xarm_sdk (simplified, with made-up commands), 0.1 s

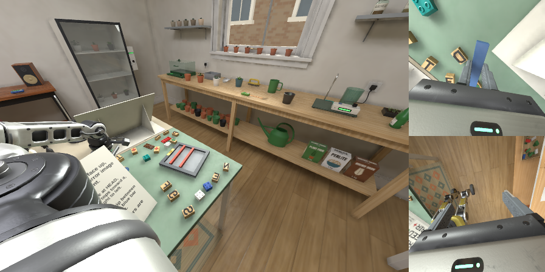R 312 -345 1241, 0 0 -100, 0 -100 0, 110. L 160 617 902, -1 1 -100, -71 -71 0, 23. Base. Head 40 36. Camera 107 56 1374, 62 52 -59, 64 -77 0
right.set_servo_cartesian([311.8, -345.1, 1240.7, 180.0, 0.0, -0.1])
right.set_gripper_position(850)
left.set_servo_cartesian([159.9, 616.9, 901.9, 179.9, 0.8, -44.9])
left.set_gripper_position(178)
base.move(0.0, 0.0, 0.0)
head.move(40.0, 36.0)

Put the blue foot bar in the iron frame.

right.set_servo_cartesian([311.9, -345.3, 1240.8, 180.0, 0.0, -0.1])
left.set_servo_cartesian([213.6, 609.7, 902.4, 180.1, 1.3, -61.8])
left.set_gripper_position(0)
base.move(0.1, 0.0, 0.0)
